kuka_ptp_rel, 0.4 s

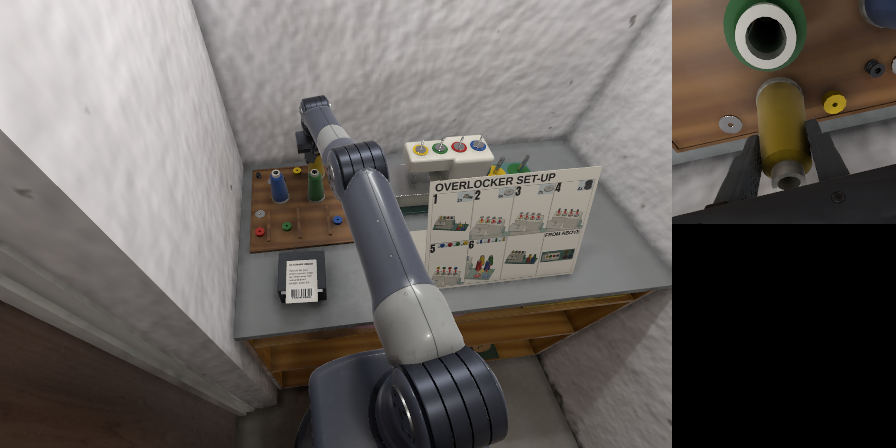R joints -9 87 14 -1 63 5, 801 109 92, 27 2 -96, -7 100 0, 41. Torso joints 591. Base. Head -7 54. Camera 15 145 817, 58 -8 -81, -13 -99 0

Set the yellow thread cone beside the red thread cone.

PTP_REL {A1 -0.14, A2 -9.02, A3 5.64, A4 -0.49, A5 3.38, A6 1.70}
GRIP(30.7)
